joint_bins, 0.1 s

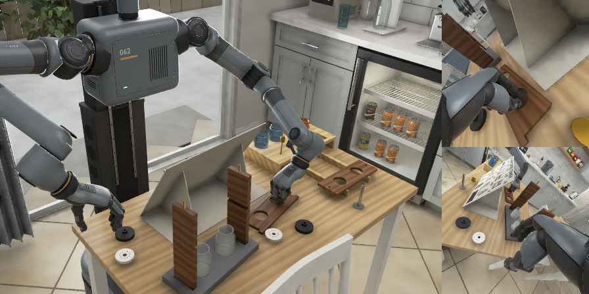R joints 40 104 -55 112 135 -51 -70, 457 -361 227, 0 0 -100, 31 95 0, 52, tips 17 12 124, 27 81 124, 6 81 125, -16 81 121. L joints 22 51 -35 83 94 -69 -82, 496 276 17, 0 0 -100, 5 100 0, 0, tips 17 -41 123, 24 -52 125, 6 -50 124, -13 -42 58. Torso joints 679. Base. Camera 1259 -703 937, -64 58 -51, 66 75 3

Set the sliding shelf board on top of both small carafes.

128 128 128 128 128 128 128 139 128 128 128 128 128 128 128 128 128 128 128 128 130 127 128 125 128 127 127 1 128 128 128 128 128 128 128 128 128 128 128 128 128 128 128 128
